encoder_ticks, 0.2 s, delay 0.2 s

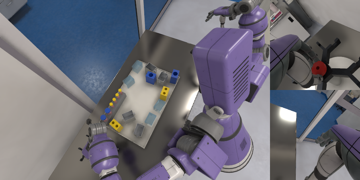R joints 6 65 66 115 71 -106 12, 322 -517 282, 0 0 -100, 96 -27 0, 96, tips 15 -12 123, 21 106 124, 4 106 125, -12 107 122. L joints 142 77 -128 106 62 -98 117, 422 492 146, -1 0 -100, 0 -100 0, 22, tips 15 -28 124, 24 -68 126, 7 -63 125, -10 -43 55. Torso joints 464. Base. Camera 150 318 1030, 34 -25 -91, -76 -64 -11
2115,2793,2796,3359,2858,841,2188,96,15,-12,123,21,106,124,4,106,125,-12,107,122,3662,2922,597,3258,2748,932,3380,22,15,-28,124,24,-68,126,7,-63,125,-10,-43,55,464,0,0,2048

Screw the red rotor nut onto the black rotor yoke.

2114,2794,2793,3356,2857,844,2186,96,15,-12,123,21,106,124,4,106,125,-13,107,122,3675,3143,665,3343,2677,1239,2741,8,19,-48,117,22,-51,121,7,-57,123,-10,-43,56,465,0,0,2048
